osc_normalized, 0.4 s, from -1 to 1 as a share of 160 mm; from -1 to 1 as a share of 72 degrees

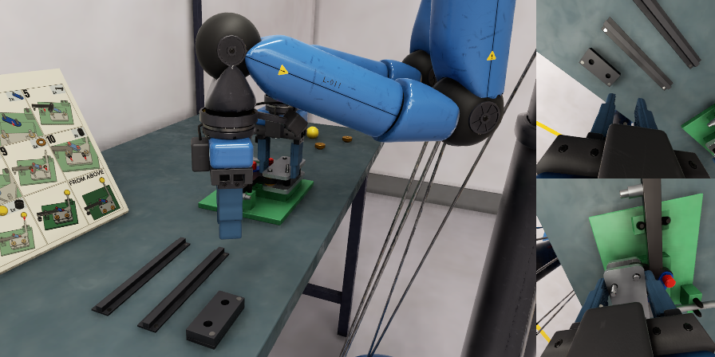R 350 44 75, 0 0 -100, 100 5 0, 58. L 287 361 115, 0 0 -100, 57 -82 0, 32. Base. Camera 36 794 379, 38 -85 -37, -91 -42 3

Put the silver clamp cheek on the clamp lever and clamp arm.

[0.000, 0.000, -0.002, 0.000, 0.000, 0.000, -0.55, 0.000, 0.000, 0.000, 0.000, 0.000, 0.000, 0.31, 0.000, 0.000, 0.000]
